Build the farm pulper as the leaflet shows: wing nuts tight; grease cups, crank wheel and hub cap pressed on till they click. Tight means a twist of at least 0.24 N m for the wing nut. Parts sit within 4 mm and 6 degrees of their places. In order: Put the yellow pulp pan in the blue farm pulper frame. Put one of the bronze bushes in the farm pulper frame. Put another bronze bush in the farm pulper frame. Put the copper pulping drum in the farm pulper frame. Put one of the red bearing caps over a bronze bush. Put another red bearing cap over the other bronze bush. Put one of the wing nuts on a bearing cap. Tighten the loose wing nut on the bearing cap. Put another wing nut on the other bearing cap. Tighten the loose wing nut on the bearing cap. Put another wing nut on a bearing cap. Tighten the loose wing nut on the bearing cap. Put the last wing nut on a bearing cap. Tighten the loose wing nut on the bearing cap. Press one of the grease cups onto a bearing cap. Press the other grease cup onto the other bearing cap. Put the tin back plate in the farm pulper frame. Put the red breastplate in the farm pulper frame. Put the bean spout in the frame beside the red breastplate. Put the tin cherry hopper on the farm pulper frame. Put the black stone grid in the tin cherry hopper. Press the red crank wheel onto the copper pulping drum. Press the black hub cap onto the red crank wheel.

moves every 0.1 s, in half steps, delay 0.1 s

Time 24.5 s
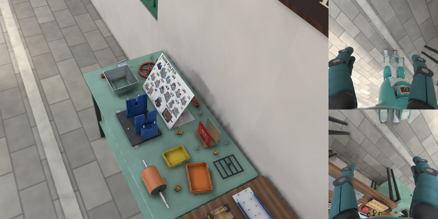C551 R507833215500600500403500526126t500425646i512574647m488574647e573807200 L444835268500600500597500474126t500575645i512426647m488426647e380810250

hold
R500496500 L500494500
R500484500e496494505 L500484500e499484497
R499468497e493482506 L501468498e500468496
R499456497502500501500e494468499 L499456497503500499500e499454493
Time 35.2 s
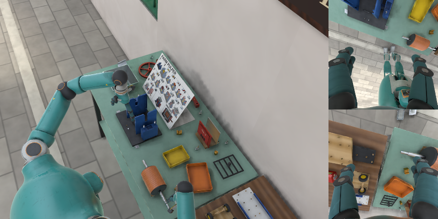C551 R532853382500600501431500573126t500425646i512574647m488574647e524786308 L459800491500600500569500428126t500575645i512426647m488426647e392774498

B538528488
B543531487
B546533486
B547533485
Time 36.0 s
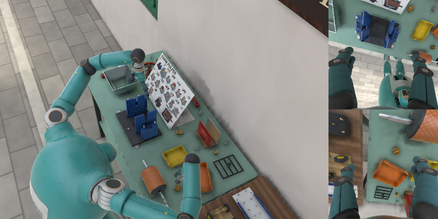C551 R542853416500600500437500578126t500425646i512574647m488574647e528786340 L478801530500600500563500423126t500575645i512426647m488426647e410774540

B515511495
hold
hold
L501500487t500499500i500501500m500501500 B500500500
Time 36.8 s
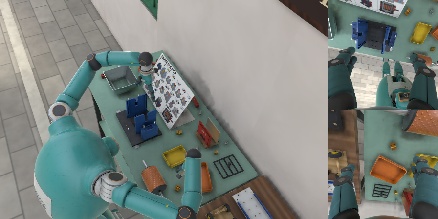C551 R543853421500600500438500578126t500425646i512574647m488574647e529786347 L487809527499600500560500420123t500570646i512431647m488431647e417772547

L561588418500508500500t500493502i500506501m500506501
L564592421498510499500t500499500i500501500m500501500
L563590419499510497500t500494501i500505501m500505501
L558588414501508498500t500486502i500512502m500512502
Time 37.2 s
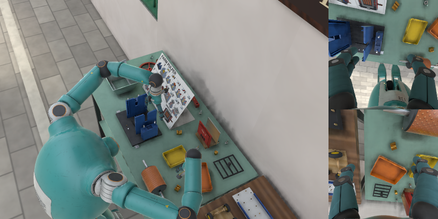C551 R543853421500600500438500578126t500425646i512574647m488574647e529786347 L500828509499600500555500416114t500566647i512435647m488435647e431777540

L557584416501508498500t500499500i500501500m500501500
L559582421501510498500t500506499i500496499m500496499
L560584424501510498500t500510498i500492498m500492498
L561586422499508497500
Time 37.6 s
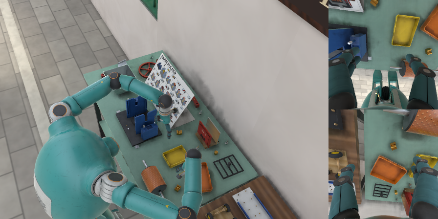C551 R543853421500600500438500578126t500425646i512574647m488574647e529786347 L513846491499600501549501413110t500564647i512437648m488437648e446787529

L557586422499508497500
L551588424501506498500
L541584444501504498500
L528574467
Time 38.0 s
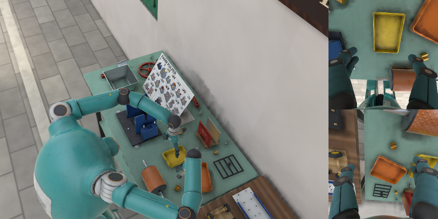C551 R543853421500600500438500578126t500425646i512574647m488574647e529786347 L524865475500600500545500411116t500567646i512434647m488434647e458798511

L515546487
L504516495
hold
L500498500500502500500
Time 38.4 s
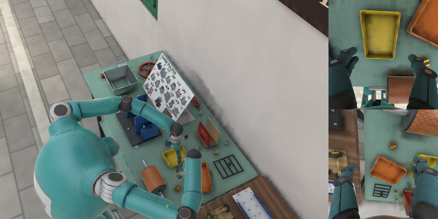C551 R543853421500600500438500578126t500425646i512574647m488574647e529786347 L527873472500600500544500410116t500568646i512434647m488434647e460804504

hold
L500500500
L501502503500498500500
L500514515500496500500
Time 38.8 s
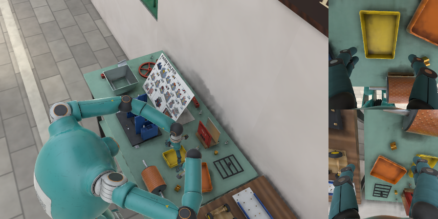C551 R543853421500600500438500578126t500425646i512574647m488574647e529786347 L527873472500600500544500410116t500568646i512434647m488434647e460804503

L499526526500494500500
L498530523
L498530510
L499544502
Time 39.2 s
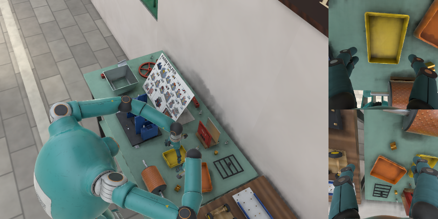C551 R543853421500600500438500578126t500425646i512574647m488574647e529786347 L527878476500600500546500411116t500568646i512434647m488434647e459806505

L500556500
L502550501
L502534501
L500518500
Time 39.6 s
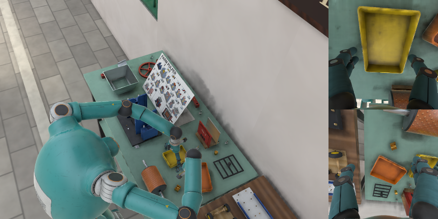C551 R543853421500600500438500578126t500425646i512574647m488574647e529786347 L527888476500600500546500411117t500568646i512434647m488434647e459812502

hold
hold
L502498496
L502496495
L500496496
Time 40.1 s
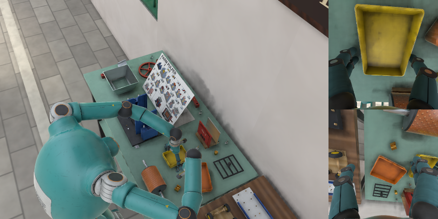C551 R543853421500600500438500578126t500425646i512574647m488574647e529786347 L527890476500600500546500411116t500568646i512434647m488434647e459813502

hold
hold
hold
Lt500495500i500504500m500504500
Lt500487500i500512500m500512500
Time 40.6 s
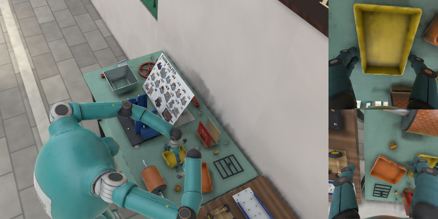C551 R543853421500600500438500578126t500425646i512574647m488574647e529786347 L527889475500600500546500411116t500567646i512434647m488434647e459813502

Li500512500m500512500
Li500511500m500511500
Lt500501500i500501500m500501500
Lt500493502i500508501m500509501
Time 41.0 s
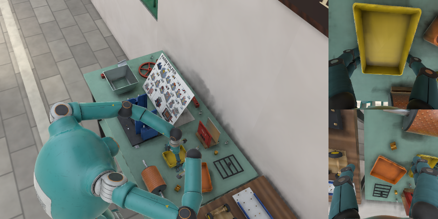C551 R543853421500600500438500578126t500425646i512574647m488574647e529786347 L527889475500600500546500411097t500558646i512445646m488444646e459813502

Lt500478502i500518501m500518501
Lt500466499i500527500m500527500
hold
Lt500463496i500529498m500529498
L500498500
L500486500m500530498
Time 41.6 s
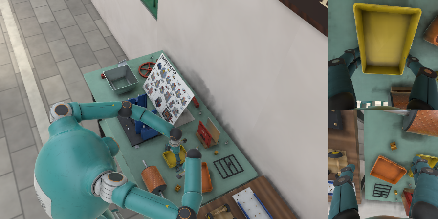C551 R543853421500600500438500578126t500425646i512574647m488574647e529786347 L527889475500600500546500411094t500557646i512446647m488446647e459813502

L500472500t500465497
L500466500t500466497i500528498m500528498
L498468499t500468498i500527498m500527498
L500478500t500469498i500526498m500526498
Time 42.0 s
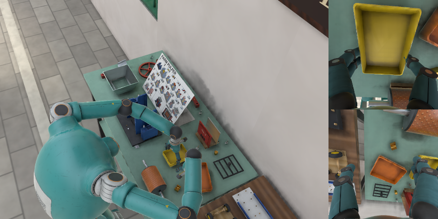C551 R543853421500600500438500578126t500425646i512574647m488574647e529786347 L527885475500600500546500411094t500557646i512447647m488446647e459810503

Lt500470499i500524499m500525499
Lt500471499i500523499m500523499
Lt500472499i500522499m500522499
L497494501t500474499i500521499m500521499
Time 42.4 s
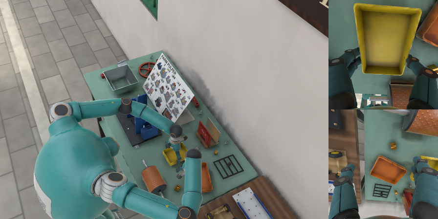C551 R543853421500600500438500578126t500425646i512574647m488574647e529786347 L527882475500600500546500411094t500558646i512447647m488447647e459808504

L493466506500494500500
L485430513500484500500
L474406523502468501500t500475500i500520500m500520500
L465396530504454502500i500519500
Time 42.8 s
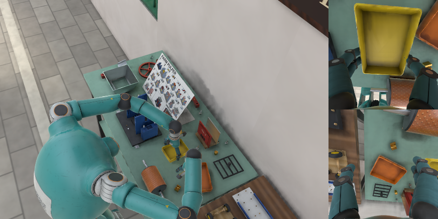C551 R543853421500600501438500578126t500425646i512574647m488574647e529786347 L525872477500600500553500415094t500558646i512447647m488447647e458804508

L459394537504446502500m500519500
L460398541504444502500
L456412550504444502500
L451424559504442502500
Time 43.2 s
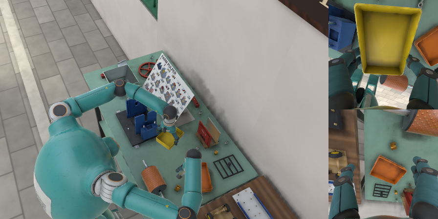C551 R543853421500600501438500578126t500425646i512574647m488574647e529786347 L516850486499600503582502443094t500558646i512447647m488447647e453791519

L448438567504442502500
L447450570504442500500
L441462577506442501500
L437472581506444501500
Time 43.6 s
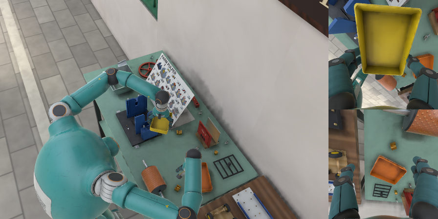C551 R543853421500600501438500578126t500425646i512574647m488574647e529786347 L505837500498600506598503483094t500558646i512447647m488447647e442782531

L435484587504444500500
L434490589505444498500
L432494592505446498500
L432498592505452498500
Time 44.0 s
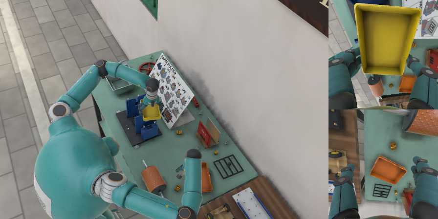C551 R543853421500600501438500578126t500425646i512574647m488574647e529786347 L491834519496600509597501525094t500558646i512447647m488447647e427778543

L445516574504468500500
L461530553504484502500
L481526527502494501500
L495508506
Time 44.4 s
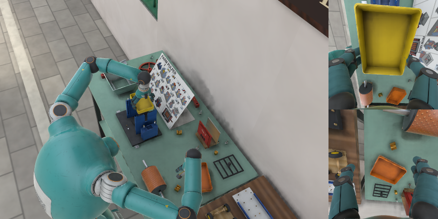C551 R543853421500600500438500578126t500425646i512574647m488574647e529786347 L481838534495599510590500544094t500558646i512447647m488447647e413779551

hold
L500498500
hold
L498498505502498501500e498492499
L493500510502496501500e496492500
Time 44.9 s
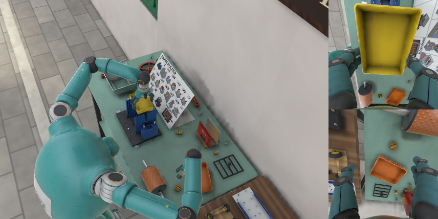C551 R543853421500600500438500578126t500425646i512574647m488574647e529786347 L480838534495599510590500544094t500558646i512447647m488447647e412780551

L494510508
L498520504500498500500
L500524500
L500522500
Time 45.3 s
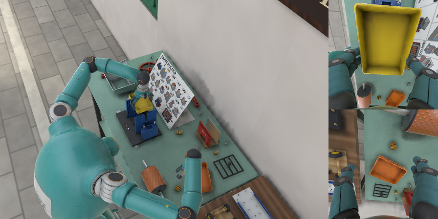C551 R543853421500600500438500578126t500425646i512574647m488574647e529786347 L479840536495599511589500546094t500558646i512447647m488447647e411780551

L498514499
L498506499
L502502495
L504504491498500499500
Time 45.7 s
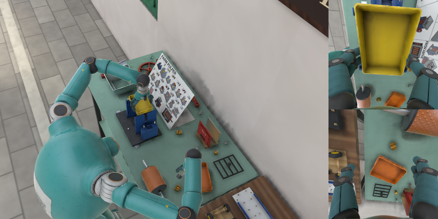C551 R543853421500600500438500578126t500425646i512574647m488574647e529786347 L479844536495599511589500546094t500558646i512447647m488447647e411781552

L502512496489500495500
L498518505480500491500
L497514503484500491500
L499504502
